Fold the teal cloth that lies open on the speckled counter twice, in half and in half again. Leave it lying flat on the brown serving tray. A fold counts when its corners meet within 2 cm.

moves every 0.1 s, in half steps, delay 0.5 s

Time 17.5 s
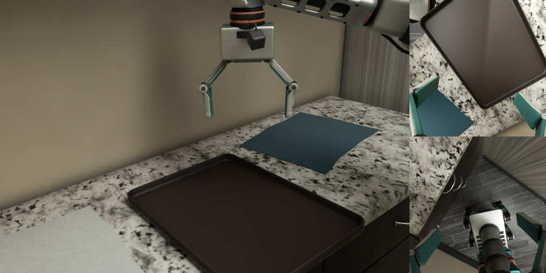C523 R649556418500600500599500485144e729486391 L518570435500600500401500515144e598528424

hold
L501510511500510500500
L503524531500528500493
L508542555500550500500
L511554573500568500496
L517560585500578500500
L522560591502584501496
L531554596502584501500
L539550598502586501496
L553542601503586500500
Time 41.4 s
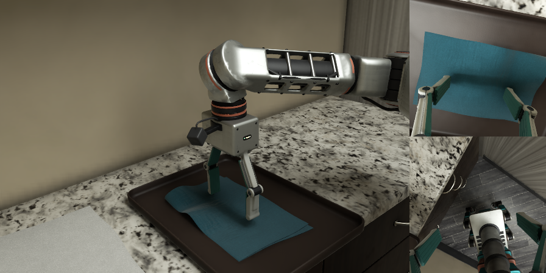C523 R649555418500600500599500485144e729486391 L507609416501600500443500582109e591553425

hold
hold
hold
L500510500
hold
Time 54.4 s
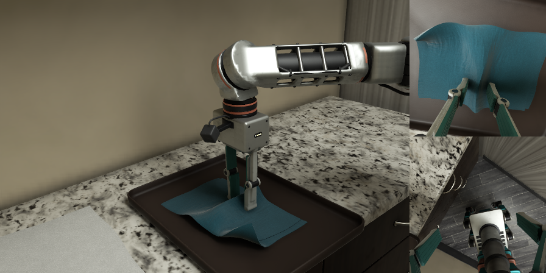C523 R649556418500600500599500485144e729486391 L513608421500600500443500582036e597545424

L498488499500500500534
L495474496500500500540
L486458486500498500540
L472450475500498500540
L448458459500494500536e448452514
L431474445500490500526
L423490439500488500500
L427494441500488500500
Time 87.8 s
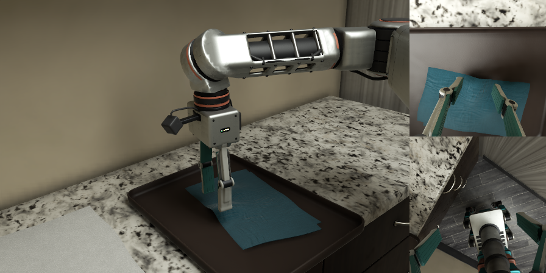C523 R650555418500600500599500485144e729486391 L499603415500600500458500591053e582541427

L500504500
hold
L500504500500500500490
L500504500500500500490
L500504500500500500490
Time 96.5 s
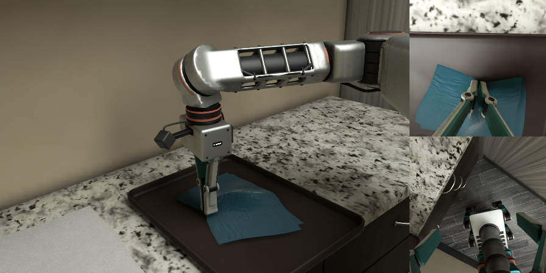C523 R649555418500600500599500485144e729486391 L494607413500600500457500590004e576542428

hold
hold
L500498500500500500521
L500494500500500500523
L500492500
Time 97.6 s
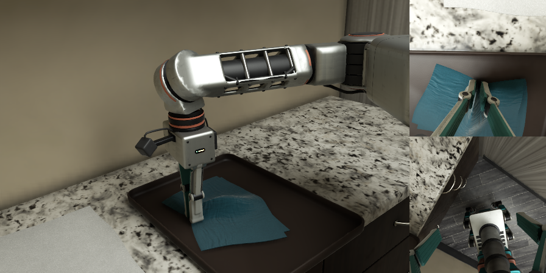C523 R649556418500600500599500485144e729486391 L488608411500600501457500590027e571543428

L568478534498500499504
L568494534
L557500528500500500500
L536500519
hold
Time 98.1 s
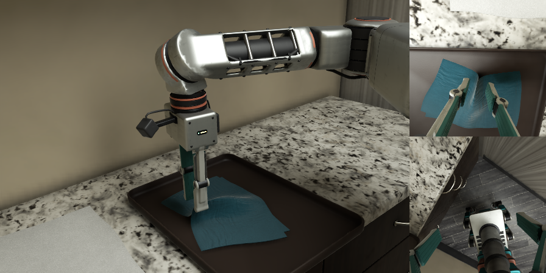C523 R649555418500600500599500485144e729486391 L492597412500600501457500590038e576534428

hold
hold
L482504491500500500497
L464508481500502500494
L441514471
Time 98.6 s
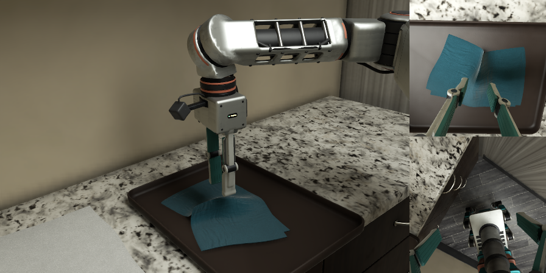C523 R650556418500600500599500485144e729486391 L504596418500600500457500590043e588535427

L432520466500504500496
L438534469500504500500
L455548477
L473552486
L487548494500500500483
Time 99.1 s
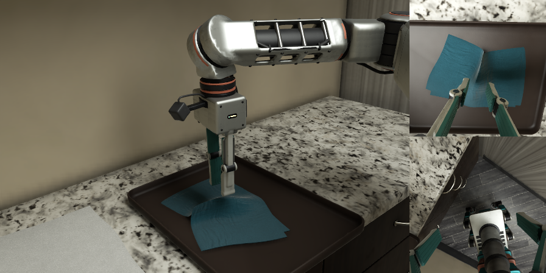C523 R650555418500600500599500485144e729486391 L500597416500600500457500590037e582535428

L494532498
L498518499499500502481
L500508500
L502506501
hold
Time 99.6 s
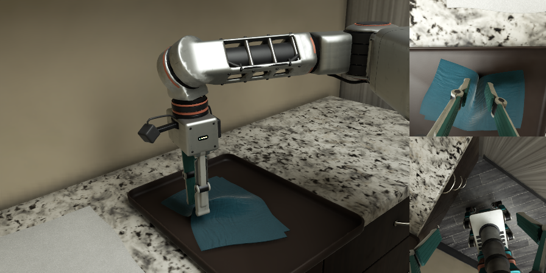C523 R649556418500600500599500485144e729486391 L489606411501600500459500591019e572541428

hold
hold
L504484501495494506500
L508460503490488513500
L513434506484480520500
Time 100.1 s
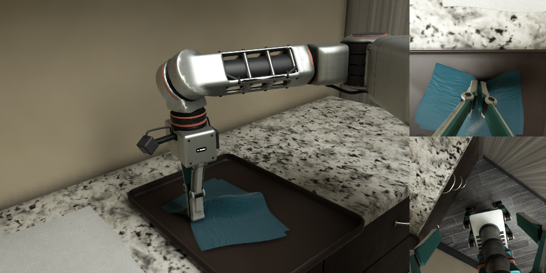C523 R650555418500600500599500485144e729486391 L489608411500600500459500591003e572544428

L516420505481476523500
L518416507478474524500
L518420509477472523500
L520426511475472518500
L524432512473470517500
L525438510472470516500
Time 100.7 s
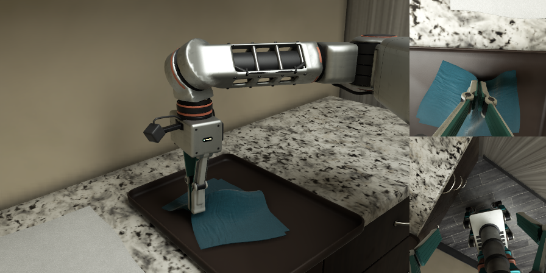C523 R650555418500600500599500485144e729486391 L491599412490599492450502587003e580545427

L528444510473470514500
L530450511473470514500
L530454511472470513500
L531456512472472513500
L531456512472472513500
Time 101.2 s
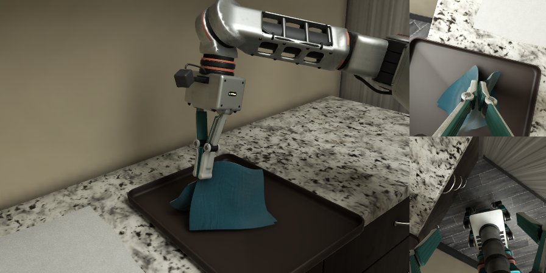C523 R650555418500600500599500485144e729486391 L495584413480594473434507575003e590546426

L536456513473472512500
L541456512471470510500
L550458511471470510500
L560460512471470508500
L571464513472468500500
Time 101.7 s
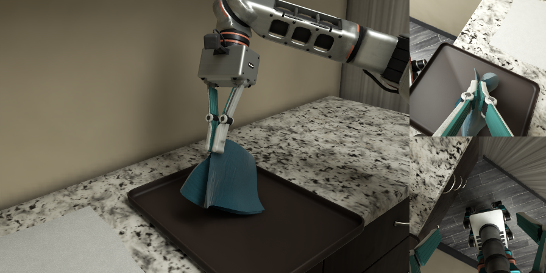C523 R649556418500600500599500485144e729486391 L502574416478584450418512556003e593545425

L577466513473468496500
L571470511477472494500
L559476509481478495500e497420495
L539486506490486497500e495440496
hold
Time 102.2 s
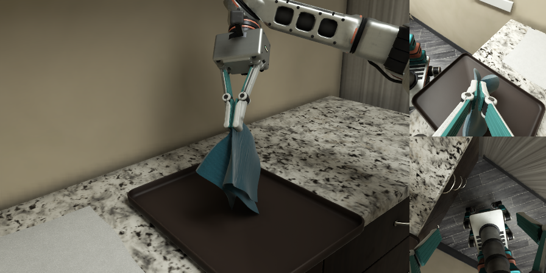C523 R649556418500600500599500485144e729486391 L512564418485569429407515534003e594537425

hold
hold
hold
hold
hold
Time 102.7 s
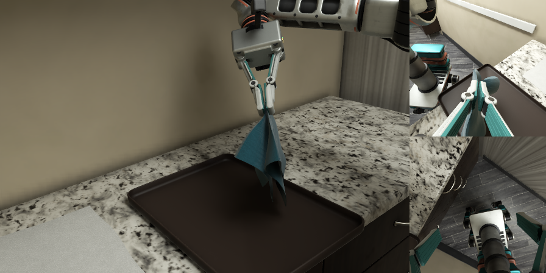C523 R650555418500600500599500485144e729486391 L525559420499558419403521516003e594524425

hold
hold
hold
hold
hold
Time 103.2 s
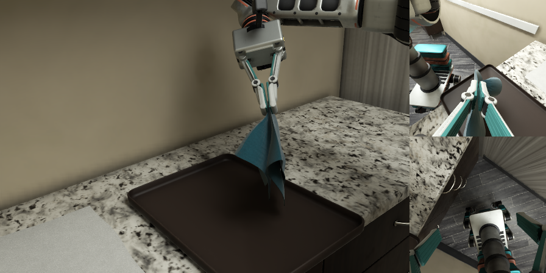C523 R650556418500600500599500485144e729486391 L525559420500558419403521515003e594524425

hold
hold
hold
hold
hold
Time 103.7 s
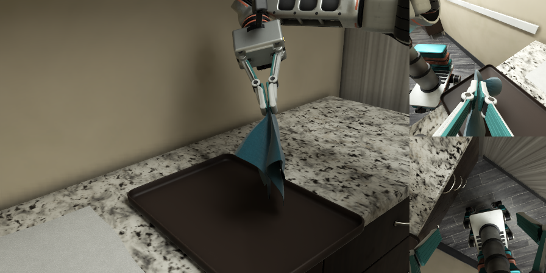C523 R650556418500600500599500485144e729486391 L525559420500558419403521515003e594524425

hold
hold
hold
hold
hold
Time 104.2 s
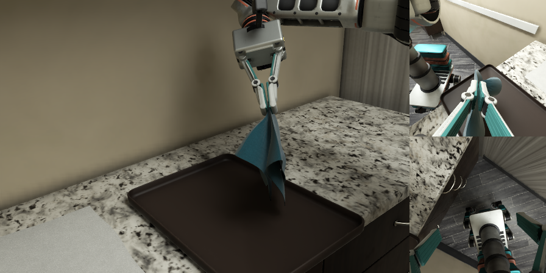C523 R650556418500600500599500485144e729486391 L525559420500558419403521515003e594524425

hold
L481516495502500504500e496514502
L462536490505500509500e492538507
L437562483510500516500e485574509
L419576479515502520500
L408586478517502521500
L402586478518504517500
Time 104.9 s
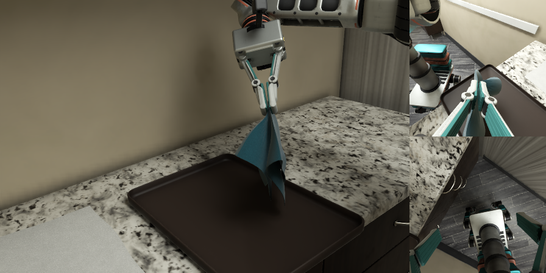C523 R650556418500600500599500485144e729486391 L525559420499558419403520515003e594524425

L398584477520504503500
L396580476522504489500
L398574477524504476500
L405568481525504469500
L422556492529506467500
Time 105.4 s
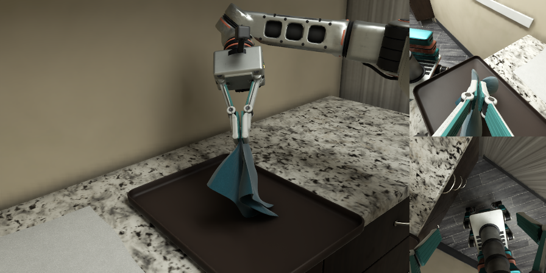C523 R650556418500600500599500485144e729486391 L508575416492565425402507517003e587543427

L439546503533506468500
L457534512535506469500
L468528518537506470500
L474524523537506473500
L478522524537508473500
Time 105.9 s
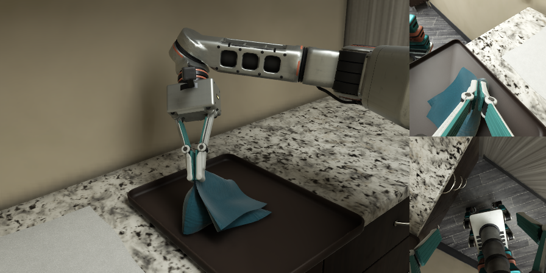C523 R649555418500600500599500485144e729486391 L487591412503577436404521521003e565548427

L482520526538508474500
L484518526538506474500
L486518527540506476500
L486518527539506477500
L486518527539506477500
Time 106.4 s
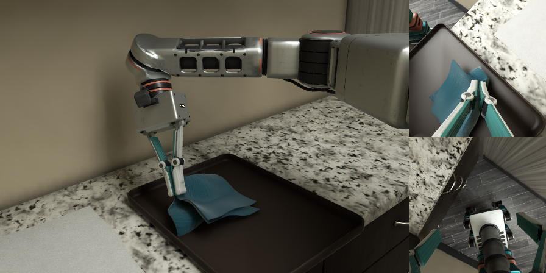C523 R649556418500600500599500485144e729486391 L479598416521589460413536534003e549539425

L486518527540506478500
L486518527540506478500
L486518527542506480500
L486520527542506480500
L487520526538506482500
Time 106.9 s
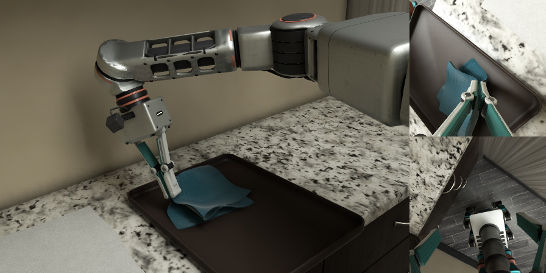C523 R650556418500600500599500485144e729486391 L476602422535592482421539547003e536532421

L491514518527504488500
L494506511515502494500
L499500504
hold
hold
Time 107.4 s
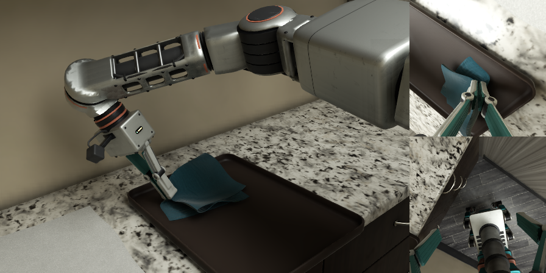C523 R650556418500600500599500485144e729486391 L473606428550586507430535562003e522530413

hold
L507484495490502513500
L512466492481504523500
L517450491474504533500
L520446488471504536500
L520446488470504535500
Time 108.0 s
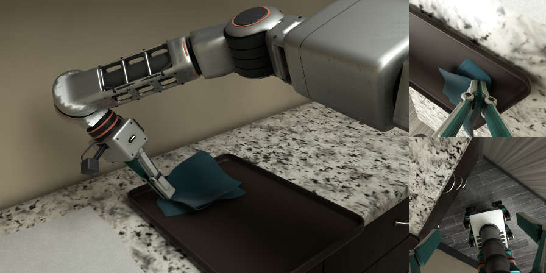C523 R649556418500600500599500485144e729486391 L473607429552585512432533565003e520530412

L520448488470504535500e607496539
L524446489468504533500
L529444490467502532500
L535444492465498531500
L540444491463496530500
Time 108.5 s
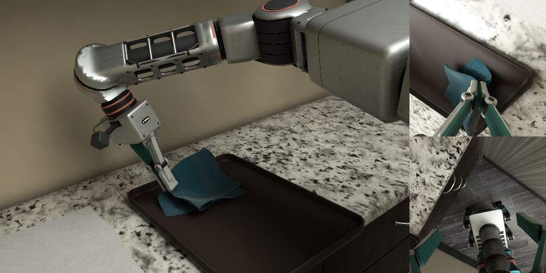C523 R650555418500600500599500485144e729486391 L476599427534594498426528562003e539526421

L547444492462492526500
L556440494461490523500
L561442495461486520500
L563442494461484520500
L566442494461484520500
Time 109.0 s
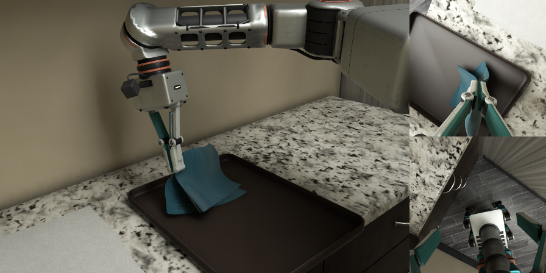C523 R649556418500600500599500485144e729486391 L482586424508596473420522556003e560529427

L572444493461484520500
L583446492461482517500
L595448494460480514500
L603454493463480508500
L605460494463480504500
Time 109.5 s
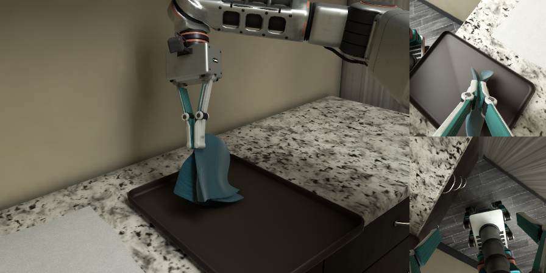C523 R649556418500600500599500485144e729486391 L494574423496586450412521543003e576531428

L593470495470482502500
L574478497476484501500
L545488498
hold
hold
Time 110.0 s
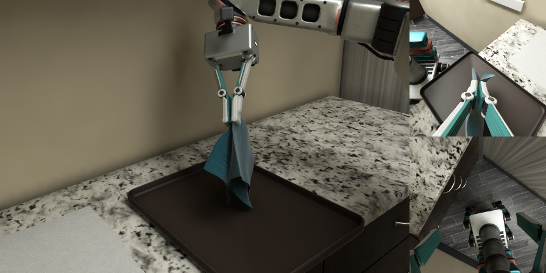C523 R649556418500600500599500485144e729486391 L513563421494568427405519526003e590528426

hold
L500500500
hold
hold
hold
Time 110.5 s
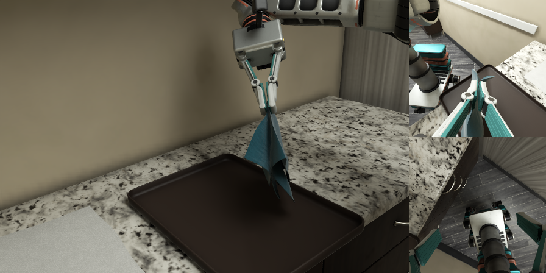C523 R650556418500600500599500485144e729486391 L525559420500558419403521515003e594523424

hold
hold
hold
hold
hold
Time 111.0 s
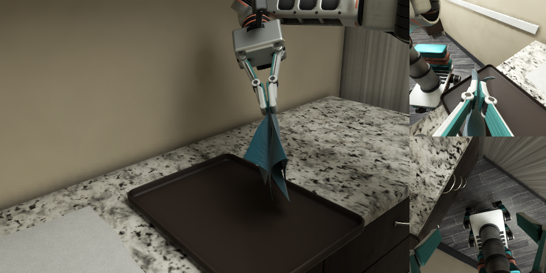C523 R650556418500600500599500485144e729486391 L525559420500558419403521515003e594523424

hold
hold
hold
hold
hold
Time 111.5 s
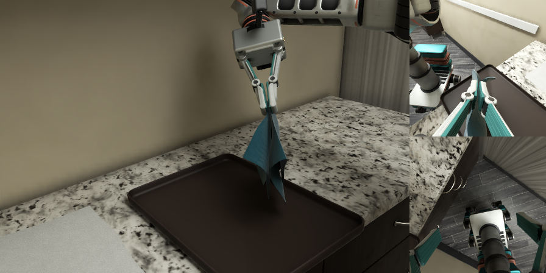C523 R649556418500600500599500485144e729486391 L525559420500558419403521515003e594523424

hold
hold
hold
hold
hold
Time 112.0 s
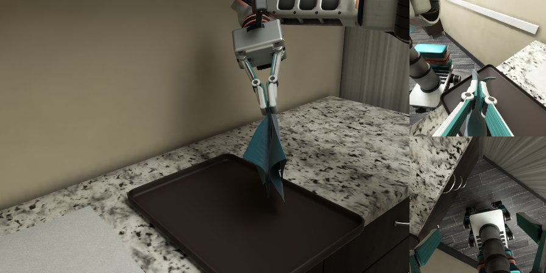C523 R649556418500600500599500485144e729486391 L525559420500558419403521515003e594523424

hold
hold
hold
hold
hold
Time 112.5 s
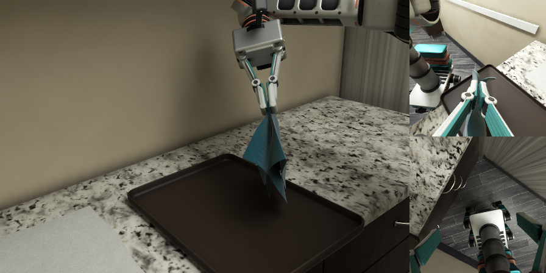C523 R649556418500600500599500485144e729486391 L525559420500558419403521515003e594523424

L498502499
L484516495502500504500
L466534488505502509500e498542506
L444556481510502516500e494574508
L430572475513504518500e489594507
L420580472515504520500
L413582471518506517500
L407582472518506507500
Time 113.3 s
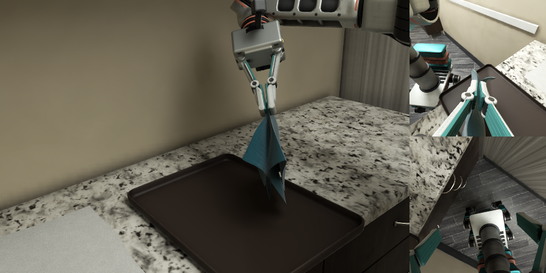C523 R650556418500600500599500485144e729486391 L523561419499559419403519516003e594526425

L406580474521508493500
L406574474521510481500
L411568477522510472500
L423556487521514468500
L437548499522518466500
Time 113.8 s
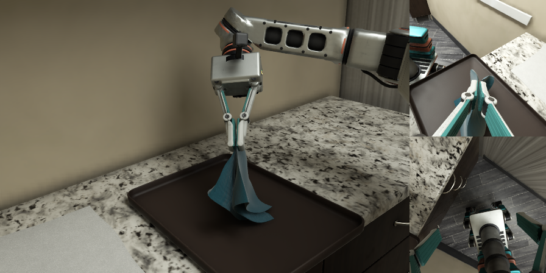C523 R650556418500600500599500485144e729486391 L506578414490567427402507519003e588546426

L454538509521522468500
L462532516522522469500
L470526522521524471500
L474524526522526472500
L480522528521528473500
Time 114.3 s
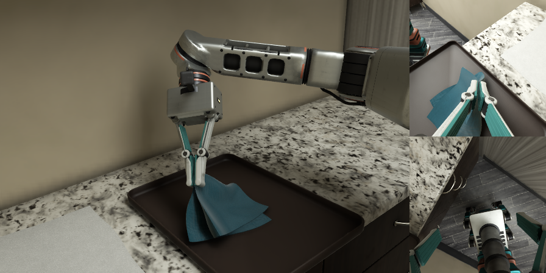C523 R649555418500600500599500485144e729486391 L488592410500578437407523529003e569549427

L483520530522528476500
L483518530522528476500
L483518530522528476500
L483518530523528477500
L485518532523530477500
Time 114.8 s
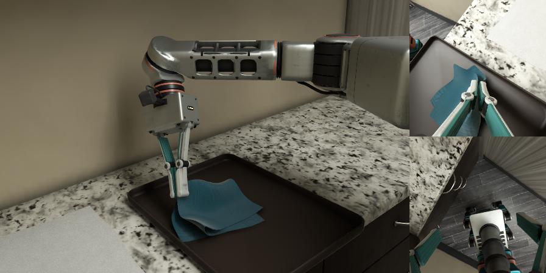C523 R649556418500600500599500485144e729486391 L481599415509586450423538551003e557542427

L486518530523530480500
L486518527522528482500
L489512520516520487500
L494506511
hold
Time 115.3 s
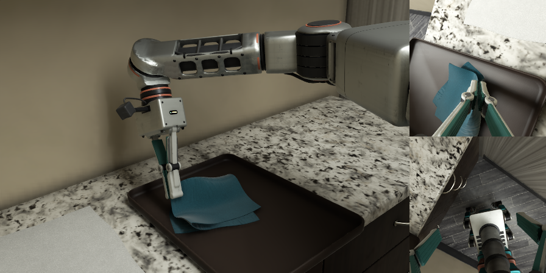C523 R649556418500600500599500485144e729486391 L478602421514591460441540570003e549536425

hold
hold
L491504505
L483508509
L477512513
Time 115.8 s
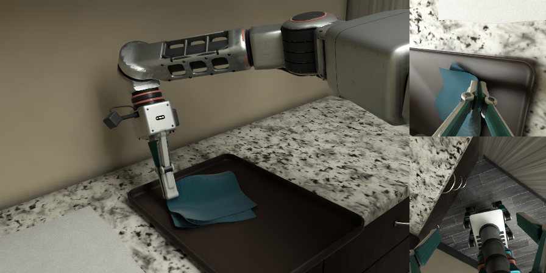C523 R650556418500600500599500485144e729486391 L476605425518593467455537581003e545533424

L479512514
L485508509
hold
hold
hold
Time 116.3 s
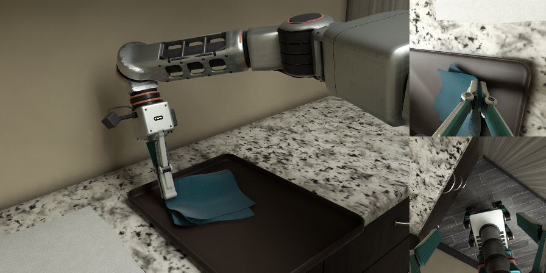C523 R650556418500600500599500485144e729486391 L474606427518593467455538581003e542535423

hold
L500498500502500501529
L501492498
hold
hold
hold
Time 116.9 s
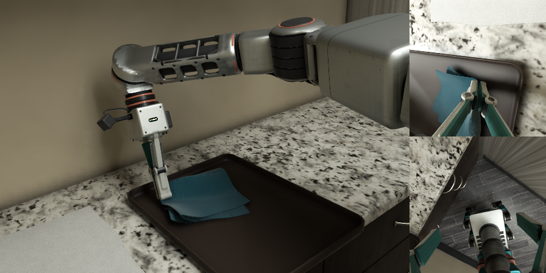C523 R650556418500600500599500485144e729486391 L472606428518593467455538581003e539535422

hold
hold
hold
L495500509508500503500
L489500520512500507500
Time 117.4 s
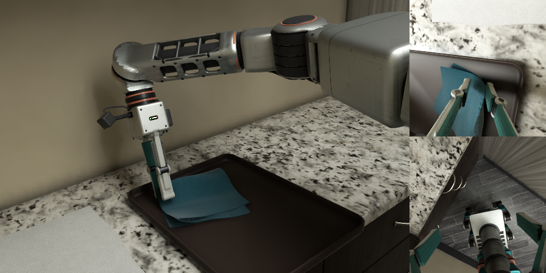C523 R649556418500600500599500485144e729486391 L472605427518593468455537581032e540534422

L486502527520500511500
L487504526521500512500
L488506521521500512500
L489508517518500512500
L493508512514500508500
L497508508509500507500
L498504503505500504500
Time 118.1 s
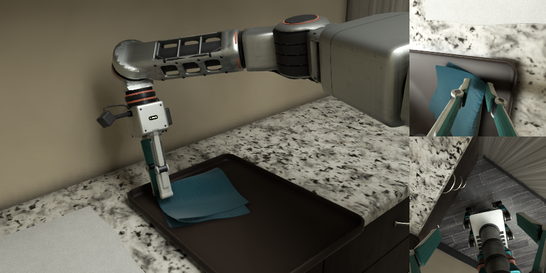C523 R649555418500600500599500485144e729486391 L470606431514596475453528584032e542534423

hold
hold
hold
R500500500500470500500
R500500500500440500500
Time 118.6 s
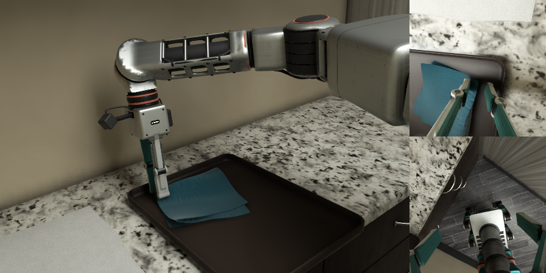C523 R649556418500600500599500485144e729486391 L469607434507599487452515586032e546535424

R500500500500418500500
R500500500500418500500
R500500500500442500500
R500500500500470500500
hold
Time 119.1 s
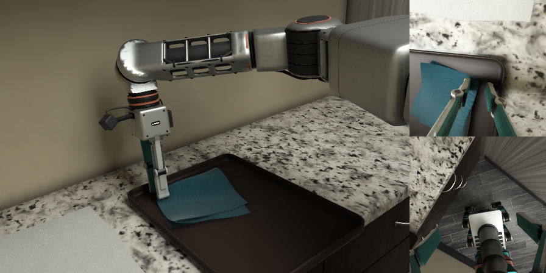C523 R649555418500600500600500500144e729486391 L469607434507599487452515586032e546535424

hold
hold
L500474500
L506450499
L520426498498500499500
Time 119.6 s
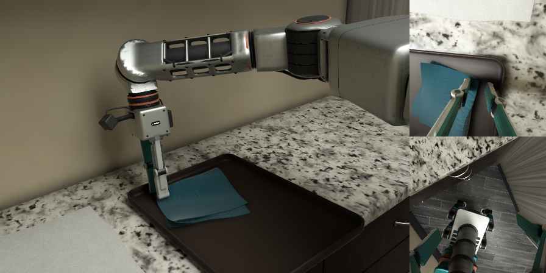C523 R649555418500600500592500538144e729486391 L469607434507599487452515586032e546535424

L541424497
L568444498497500498500
L591470498497500498500
L607492498495500496500
L614500499495500496500
L618508500495500496500
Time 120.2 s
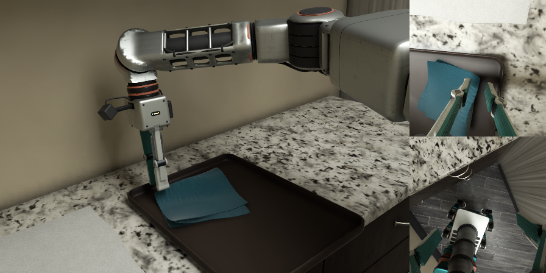C523 R649555418500600500592500538144e729486391 L472597433507599487452515586032e549528425

L614514501494500498500
L588530501
L556542504
L526536503
L509522502
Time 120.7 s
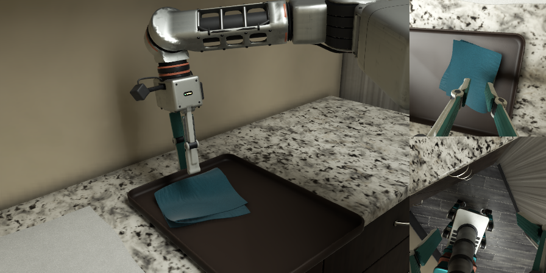C523 R649556418500600500592500538144e729486391 L491593433508599485452517586032e571525427

L504506501500500497500
hold
L500500500
L499502502
L498508503
